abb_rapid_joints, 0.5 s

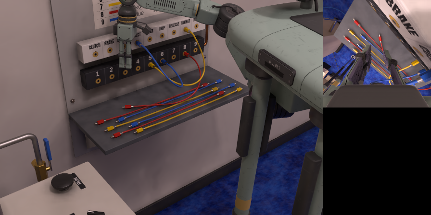R joints 11 109 -79 80 112 -99 13, 692 308 1007, -4 8 -100, 86 -50 -8, 30. Torso joints 613. Base. Camera -605 657 1637, 80 -30 -53, -35 -94 -1
MoveAbsJ [11.5,109.5,-79.4,79.7,111.6,-99.5,13.3], vmax, fine, tool0;
g_MoveTo 30.2;
Set_torso [613.3];
Set_base [0.0,0.0,0.0];

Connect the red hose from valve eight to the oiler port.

MoveAbsJ [10.0,102.4,-87.8,87.7,101.5,-91.0,8.4], vmax, fine, tool0;
Set_torso [611.7];
